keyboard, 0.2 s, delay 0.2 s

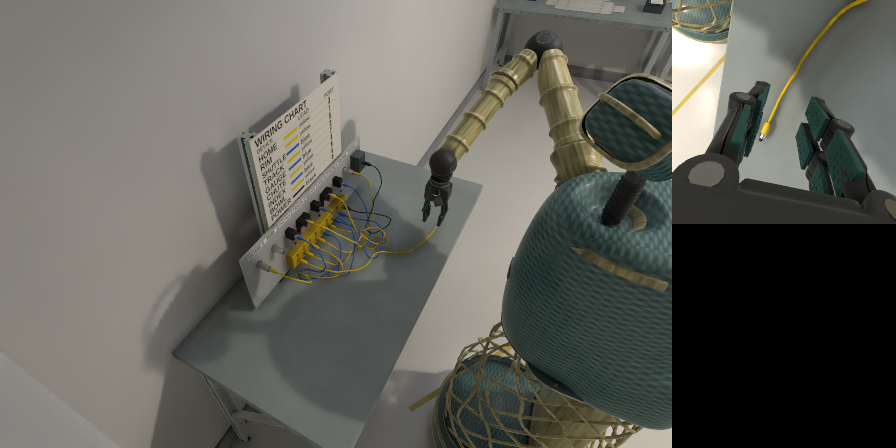R 306 1018 1063, -1 100 -3, -88 0 48, 40. Base. Camera 1109, -3 70 71, 100 5 0

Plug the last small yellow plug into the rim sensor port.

> d6 f2 w5 e1
